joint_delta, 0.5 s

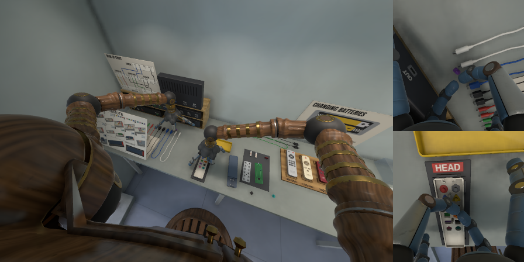R joints 11 80 -116 104 71 -67 -124, 514 98 33, 2 2 -100, -74 -67 -3, 1, tips 0 -10 163, 125 0 172, 0 10 163, -124 0 173. L joints 60 79 -111 90 78 -69 60, 674 416 40, -1 0 -100, -91 -42 1, 7, tips 0 13 163, 146 0 157, 0 -13 163, -144 0 159. Torso joints 402. Base. Head 20 52. Camera 109 29 839, 58 21 -79, 34 -94 0

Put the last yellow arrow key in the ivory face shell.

R503510510512509490502499t500504497i498500501m500494495r502500501 L500500500500500500500499t500499500i499500500m500500500r498500498 B500500500 E499500
